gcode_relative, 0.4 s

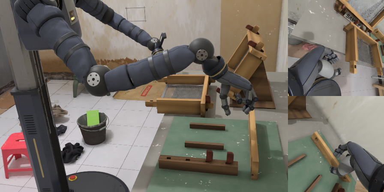R 682 -393 950, 4 -11 -99, 99 14 2, 39, tips 15 20 124, 24 74 126, 7 74 126, -10 40 66, -21 39 60. L 471 193 844, -24 -90 -37, -86 3 50, 24, tips 15 -27 124, 21 -67 125, 4 -66 125, -13 -67 122, -28 -69 109. Camera 472 -1287 1413, -7 91 -41, 100 4 -8

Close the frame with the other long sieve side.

T1 G91 G1 X29.0 Y-14.2 Z-14.9 A4.4 B1.4 C-13.8 S39.1
T2 G91 G1 X-1.0 Y3.0 Z0.0 A0.0 B0.0 C0.0 S24.3
